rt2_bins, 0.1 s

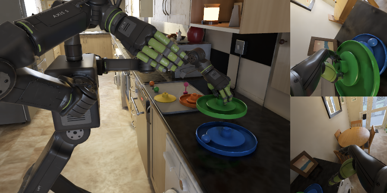R 294 -379 432, 79 6 -61, 8 -100 0, 96, tips 15 -12 123, 21 106 124, 4 106 125, -13 107 122, -28 104 102. L 630 -93 163, 45 7 -89, -21 98 -3, 35, tips 13 -21 124, 25 -72 125, 6 -70 125, -10 -43 56, -22 -42 51. Base. Camera 128 -881 528, 18 91 -37, 98 -20 -1

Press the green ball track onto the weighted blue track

0 128 128 128 128 128 128 0 128 128 128 128 128 128 128 128 128 128 128 128 128 128 128 127 114 118 129 128 127 200 128 128 128 128 128 128 128 128 128 128 128 128 128 128 128 128 128 128
